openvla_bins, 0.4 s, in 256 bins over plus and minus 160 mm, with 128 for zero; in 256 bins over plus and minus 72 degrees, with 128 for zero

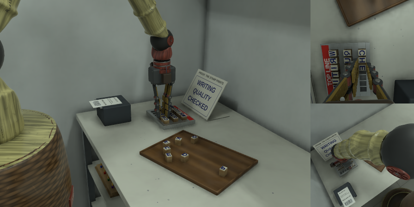R 26 31 1226, 1 93 37, -91 17 -39, 19. Base. Camera 531, 0 -93 -37

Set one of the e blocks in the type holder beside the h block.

129 122 126 126 127 130 18 128 128 128
